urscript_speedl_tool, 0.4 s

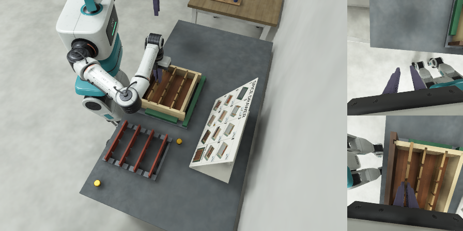R -79 918 762, 0 100 0, 93 0 -35, 7. L -100 825 1217, 0 100 0, -13 0 -99, 34. Base. Camera 1021, 0 86 51, 100 0 0

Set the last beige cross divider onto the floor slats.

speedl(in_tool([-0.001, 0.000, 0.023, -0.01, 0.00, 0.00]), a=5) # right
rq_move(255) # right
speedl(in_tool([0.000, 0.000, 0.000, 0.00, 0.00, 0.00]), a=5) # left
rq_move(187) # left
set_base([0.000, 0.000, 0.000])
